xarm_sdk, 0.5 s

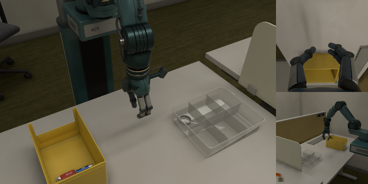R 525 -74 170, 0 0 -100, 100 1 0, 29, tips 0 -22 122, 10 22 123, -10 21 123. Camera 1018 -356 707, -67 38 -64, 50 87 -1
arm.set_servo_cartesian([525.5, -74.2, 169.5, 179.9, -0.1, 90.5])
arm.set_gripper_position(236)
arm.move_thumb(0.0, -22.3, 122.1)
arm.move_index(9.7, 21.9, 122.7)
arm.move_middle(-9.7, 21.1, 123.2)

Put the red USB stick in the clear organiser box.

arm.set_servo_cartesian([522.3, -198.1, 169.8, 179.9, -0.2, 91.1])
arm.set_gripper_position(238)
arm.move_thumb(0.0, -22.6, 122.0)
arm.move_index(9.7, 21.7, 122.7)
arm.move_middle(-9.7, 21.2, 122.4)
